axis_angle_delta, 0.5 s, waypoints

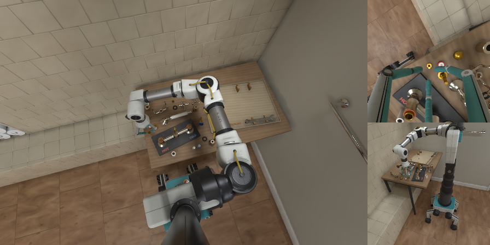R 458 95 826, 0 0 -100, 49 -87 0, 35, tips 0 -24 199, 20 12 199, -20 12 199. Base. Camera 57 -20 1865, 34 -11 -93, -30 -95 0

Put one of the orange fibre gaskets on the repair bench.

position: -8.0 -5.3 5.3; rotation: -0.56 0.81 0.17 0.2; gripper: 4.3; thumb: 0.0 -0.4 0.0; index: 0.4 0.2 0.0; middle: -0.4 0.2 0.0
base: 0.0 0.0 0.0
